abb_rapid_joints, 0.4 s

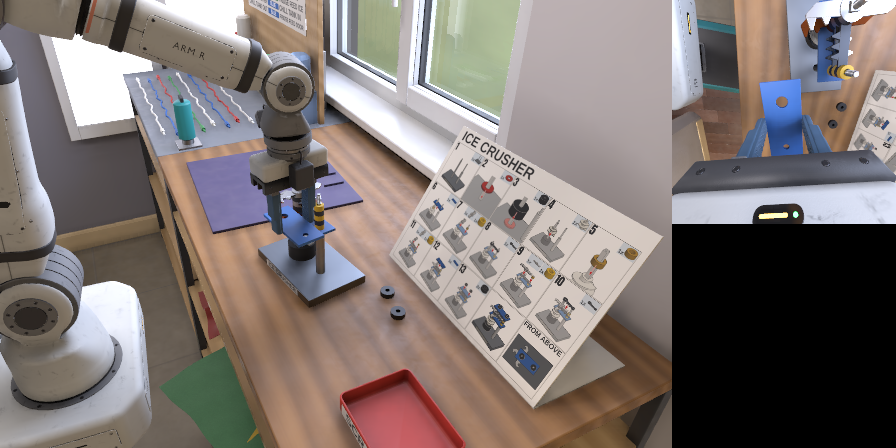R joints 2 0 117 1 63 -107, 445 -13 200, 1 1 -100, 97 25 1, 47. Torso joints 405. Camera 266 -694 643, 29 79 -54, 94 -35 0
MoveAbsJ [2.3,-0.2,116.8,0.5,63.1,-107.0], vmax, fine, tool0;
g_MoveTo 46.7;
Set_torso [405.0];

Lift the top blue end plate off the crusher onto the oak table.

MoveAbsJ [9.0,2.8,127.1,-0.1,49.4,-113.4], vmax, fine, tool0;
g_MoveTo 36.8;
